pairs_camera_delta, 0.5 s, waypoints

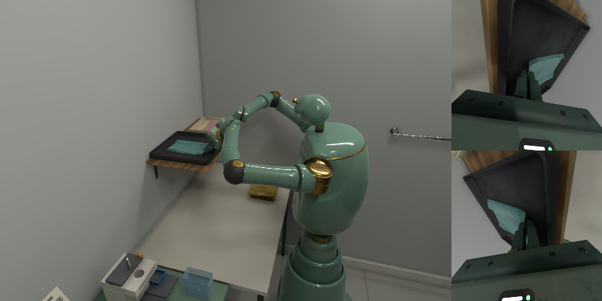R -62 -50 1488, -69 63 35, 70 71 11, 5. L -93 -7 1399, -59 48 65, -70 -71 -11, 4. Base. Camera 1010, -3 -90 -43

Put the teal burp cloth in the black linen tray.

R: position x=+2 y=+7 z=+2 rotation rx=-0.3 ry=+1.0 rz=-1.0 grip=+1 | L: position x=+3 y=+7 z=+3 rotation rx=-0.5 ry=+0.5 rz=-0.9 grip=+1 | base forward=+0 left=+0 turn_left=+0.0
